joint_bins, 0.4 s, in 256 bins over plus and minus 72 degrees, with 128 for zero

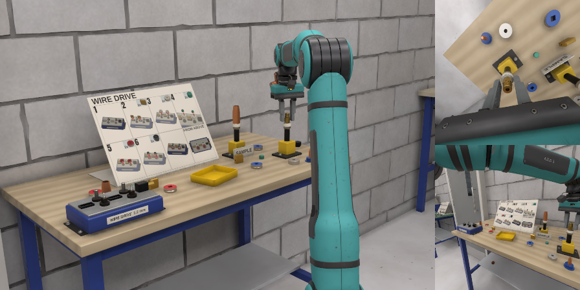R joints 24 12 85 0 83 -14, 716 -298 141, 0 0 -100, 19 98 0, 27. Camera -772 704 517, 87 -42 -26, -44 -90 -3

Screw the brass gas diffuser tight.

128 128 128 128 128 58 64
